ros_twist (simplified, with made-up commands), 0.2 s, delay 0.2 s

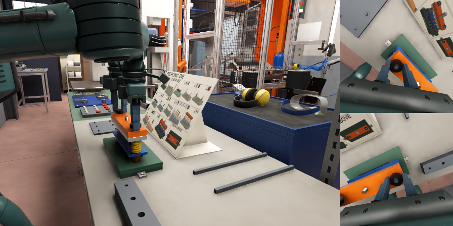R 445 -98 143, 0 0 -100, -20 -98 0, 33. L 447 92 146, 0 0 -100, 54 -84 0, 32. Base. Camera 258 -681 337, 44 86 -25, 89 -45 1

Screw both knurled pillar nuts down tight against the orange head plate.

right_twist: {linear: {x: 0.000, y: 0.000, z: 0.000}, angular: {x: 0.00, y: 0.00, z: -1.91}}
right_gripper: {position: 0.019}
left_twist: {linear: {x: 0.000, y: 0.000, z: 0.000}, angular: {x: 0.00, y: -0.01, z: -1.92}}
left_gripper: {position: 0.019}
cmd_vel: {linear: {x: 0.000, y: 0.000}, angular: {z: 0.00}}
